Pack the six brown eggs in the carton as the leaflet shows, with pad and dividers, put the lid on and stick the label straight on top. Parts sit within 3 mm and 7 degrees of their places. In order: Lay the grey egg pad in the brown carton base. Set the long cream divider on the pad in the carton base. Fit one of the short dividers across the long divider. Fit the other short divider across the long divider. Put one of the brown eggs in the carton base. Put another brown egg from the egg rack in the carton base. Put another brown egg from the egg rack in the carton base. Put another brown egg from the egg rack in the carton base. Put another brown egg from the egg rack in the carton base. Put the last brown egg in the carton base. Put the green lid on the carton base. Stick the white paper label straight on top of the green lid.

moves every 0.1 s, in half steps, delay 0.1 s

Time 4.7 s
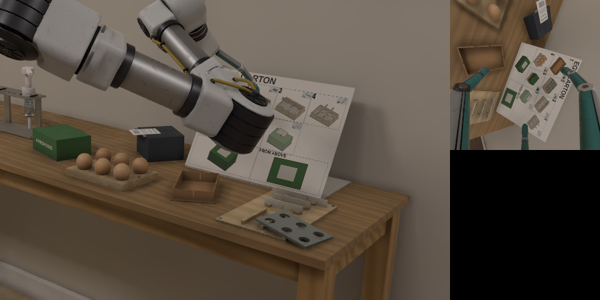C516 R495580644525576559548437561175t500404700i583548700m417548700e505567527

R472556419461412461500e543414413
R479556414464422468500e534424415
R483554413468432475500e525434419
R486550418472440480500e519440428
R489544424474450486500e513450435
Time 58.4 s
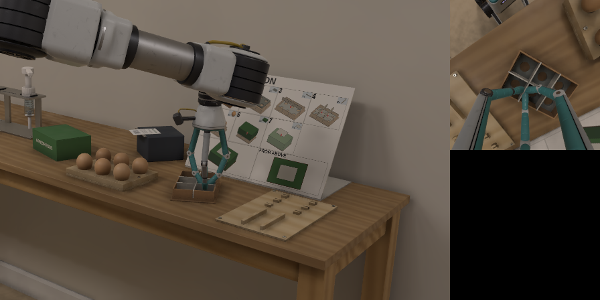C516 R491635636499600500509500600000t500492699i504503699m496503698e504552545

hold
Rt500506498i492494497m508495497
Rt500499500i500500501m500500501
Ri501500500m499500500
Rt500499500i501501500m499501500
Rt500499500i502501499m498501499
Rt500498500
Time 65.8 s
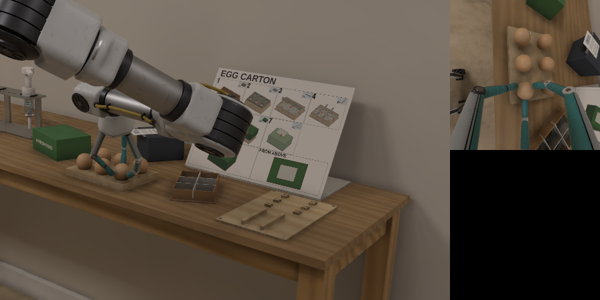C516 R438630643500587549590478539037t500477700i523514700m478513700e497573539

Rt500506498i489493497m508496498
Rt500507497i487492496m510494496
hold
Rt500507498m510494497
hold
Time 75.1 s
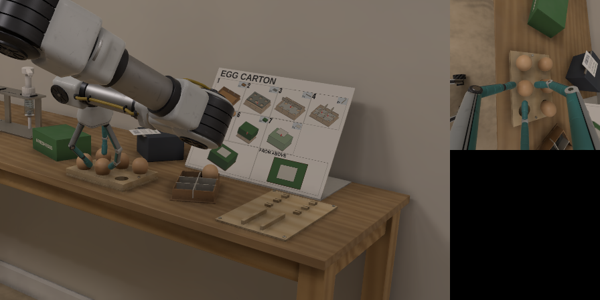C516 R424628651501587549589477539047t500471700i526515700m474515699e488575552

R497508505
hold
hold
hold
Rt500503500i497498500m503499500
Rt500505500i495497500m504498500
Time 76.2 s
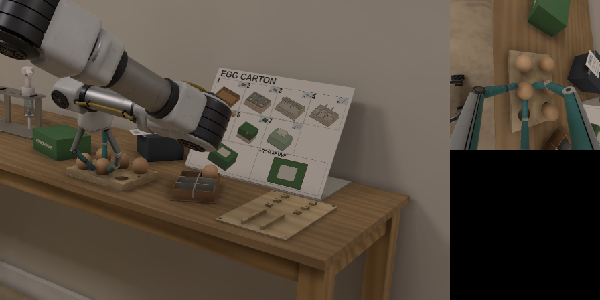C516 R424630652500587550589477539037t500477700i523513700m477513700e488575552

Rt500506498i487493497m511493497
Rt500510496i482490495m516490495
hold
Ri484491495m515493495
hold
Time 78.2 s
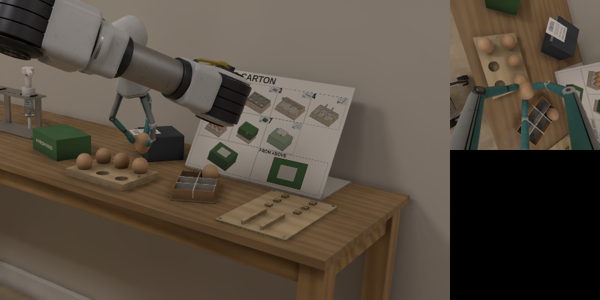C516 R455612652510592537598485510034t500479699i521513700m479512699e497561550

R620502502490542500500
R604510503492536500500
R577524504494526499500
R550534504496516499500
R527540506
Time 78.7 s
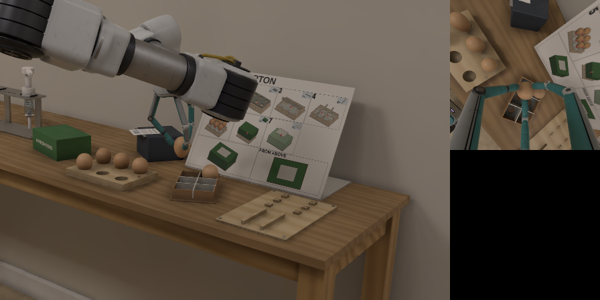C516 R476613652517595528598486488034t500479699i521513700m479512699e499559549

R511538504
R504524503
hold
R498502500
Rt500505499i487495497m511496497
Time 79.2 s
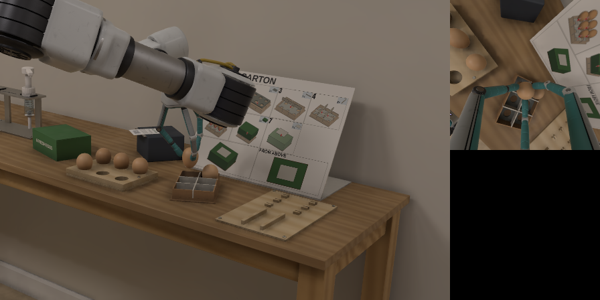C516 R480620653518595526598486485034t500479699i521513700m479512699e498562549

hold
hold
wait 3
R498506502
R499516504
R501530504
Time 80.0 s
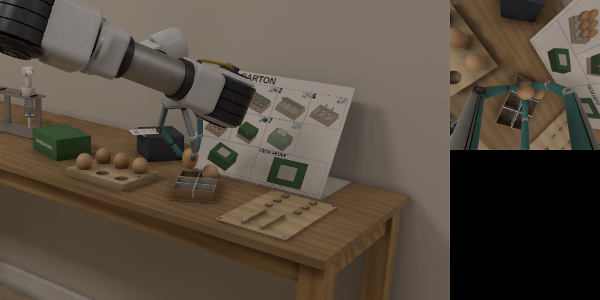C516 R480621653518595526598485485035t500479699i521513700m479513699e498562549

R501538504e496510497
R500540502
R500536502
R500530502
R500522500
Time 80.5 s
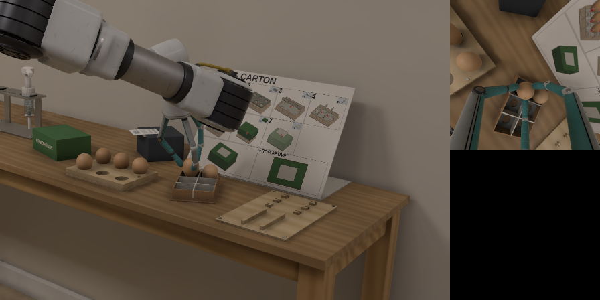C516 R480628654518595526598485485035t500479699i521513700m479513699e497565549

R498512500
hold
hold
hold
hold
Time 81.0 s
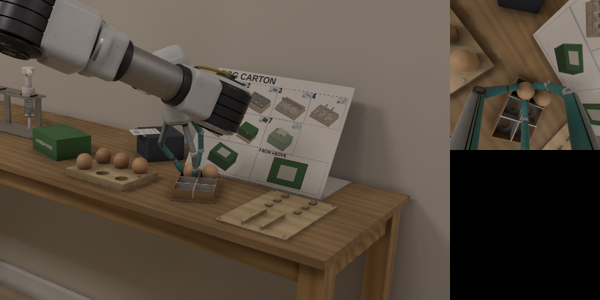C516 R480631654518595526598485485035t500479699i522513700m479513699e496566548

R496500499
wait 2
Rt500503499i493497498m506498498
Rt500499500i499500500m500499500
Ri501500500m499500500
R498500500t500498500i501501500m499501500
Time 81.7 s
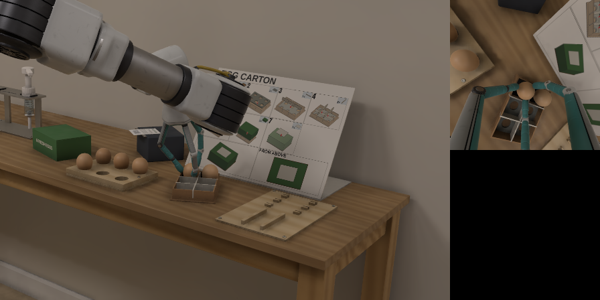C516 R480631654518595526598485485037t500478699i523514700m478513699e496566548

Rt500498500i501501500m498501500
Rt500497500i502501500m497501500
Rt500494500i503502499m495502500
Rt500494500m494502500
Rt500494501i501500500m494503501
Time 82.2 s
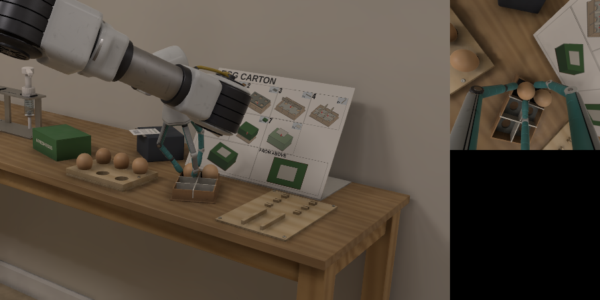C516 R480631654518595526598485485045t500471699i526516699m476515699e496566548

Rt500498500m494502501
Ri499499500m494502501
Rt500501500m493502502
hold
Rm493503502
hold
Rm493503501
hold
R497494495m492503501
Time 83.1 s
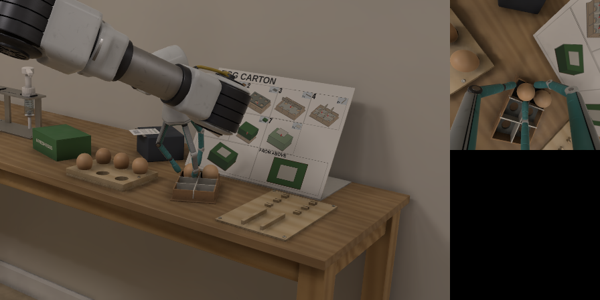C516 R480631655518595526598485485047t500470699i526515699m474516699e496566548

R495482493
R492464490
R488442487m496501501
R484426487500498500500m504498500
R480416488502494500500m507497499e517466497
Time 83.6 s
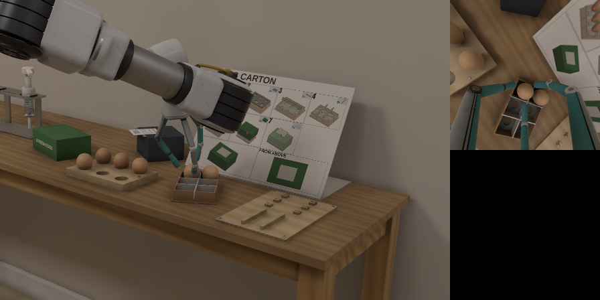C516 R479626653518595526598485485052t500470699i526515699m466518700e497565548

R468426487504486499500m507497499
R449448487506474499500
R431474488508464500500
R421490488511456498500
R417498487513454497500
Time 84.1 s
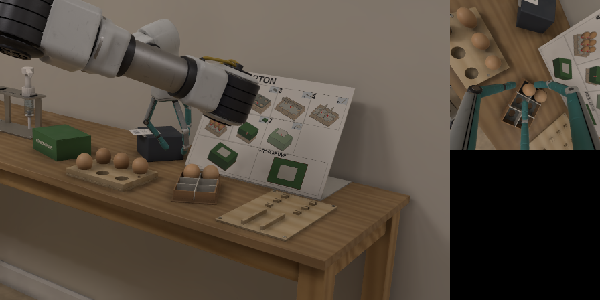C516 R469615651513593533599485501047t500470699i526515699m474515700e500561546

R415500486515452495500
R415502488517452495500
R415504488518454493500e507512477
R424508492515458495500
R437514497513466495500
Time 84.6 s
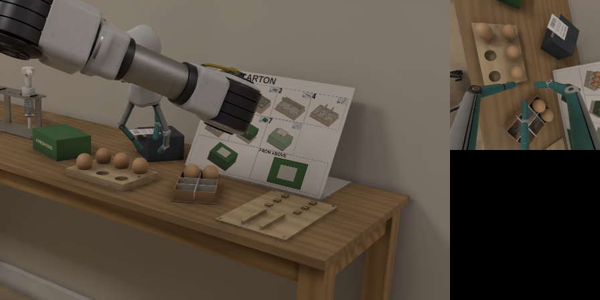C516 R453615650505589546593480530047t500470699i526515699m474515700e501564542

R456520505509476496500
R473524511
R485520511
hold
R498506502
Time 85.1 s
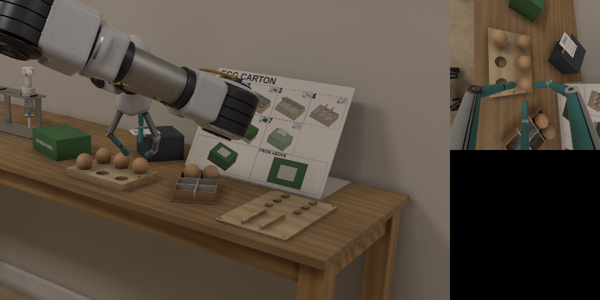C516 R447619652501587550589477539047t500470699i526515699m474515700e499566542

R498502500
hold
hold
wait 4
R497506504
R498514510
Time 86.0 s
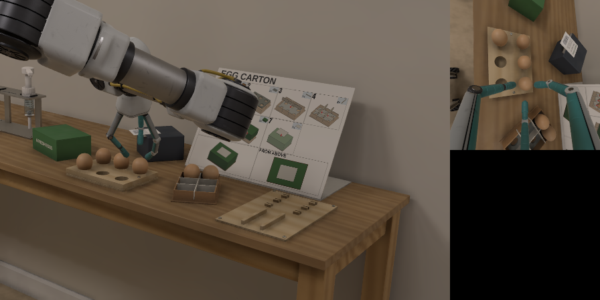C516 R447620652501587550589477539047t500470699i526515699m474515700e499567542

R499526516
R497534522502500502500
R499540524
R497540522
R498534520
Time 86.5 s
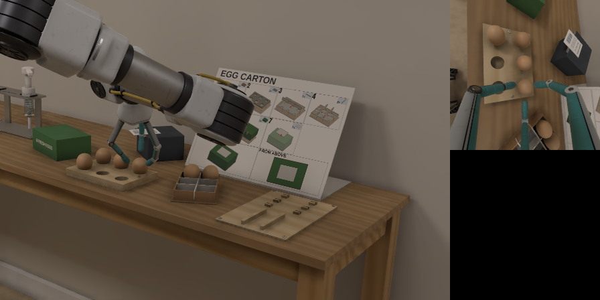C516 R447626656500586550589478539047t500470699i526515699m474515700e497570543

R497528516
R498516512
hold
hold
hold
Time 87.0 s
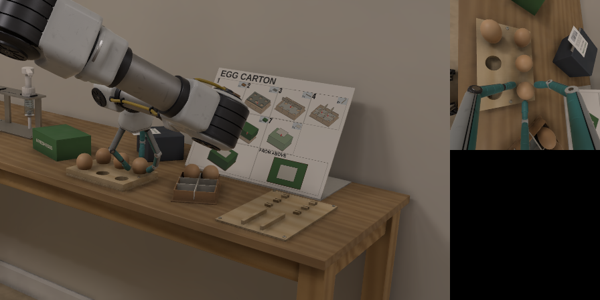C516 R448630658500586550590478538047t500470699i526515699m474515700e495572544

hold
Rt500505500i496498500m505498500
hold
Rt500505500i496498500m504497500
Rt500505500i496497500m504497500
Rt500505500i499500500m500499500
Rt500501500i499499500m501499500
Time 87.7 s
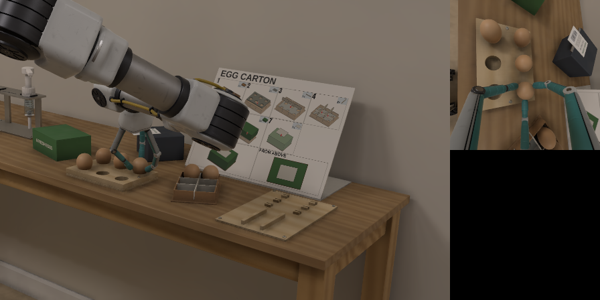C516 R448630658500586551590477538037t500477700i523513700m478513700e495572544

Rt500504499i493496498m507496498
Rt500507497i487492496m513493496
Rt500511497i484491495m516491495
Rt500510497m515492495
hold
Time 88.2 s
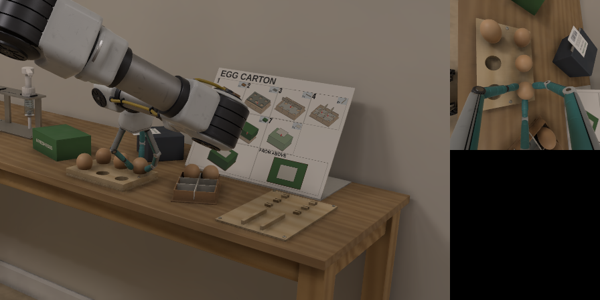C516 R448630658500586551590478538034t500478699i522512700m479512699e495572544

hold
R496484499
R496468499e509480504
R498436500
R500412498
R514406493496506501500
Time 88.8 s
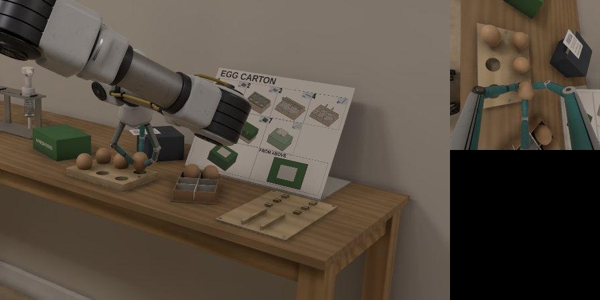C516 R448623658500586551590477538034t500478699i522512700m479512699e497568545

R530412484493512503500
R559440471489526504500e525460487
R586464461485536505500e528466473
R604482454483544505500e528472465
R612490452483546505500e526478463
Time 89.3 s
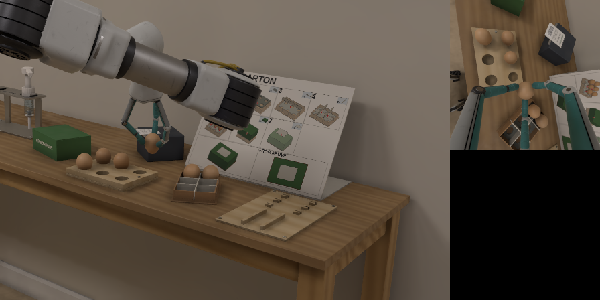C516 R460612652506590544595482524034t500478699i522512700m479512699e502561543

R615496450483548505500e525480460
R615496448483550503500e522484462
R608500451485548501500e519484467
R599506457488544500500
R576520469492534500500i484493495m514493496
